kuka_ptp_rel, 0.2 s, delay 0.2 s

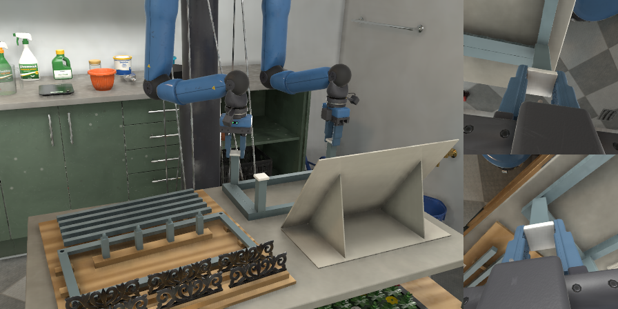R joints -24 -15 121 0 -106 -118, 315 -110 978, 0 0 -100, 62 79 0, 33. L joints 6 -8 115 1 -107 -105, 379 244 979, 0 -1 -100, -99 16 0, 33. Torso joints 845. Base. Camera 1412 -827 1492, -78 50 -37, 53 85 2

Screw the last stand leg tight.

R: GRIP(0.0)
L: PTP_REL {A1 0.02, A2 -0.06, A3 0.05, A4 0.01, A5 0.01, A6 -2.31}
L: GRIP(55.3)
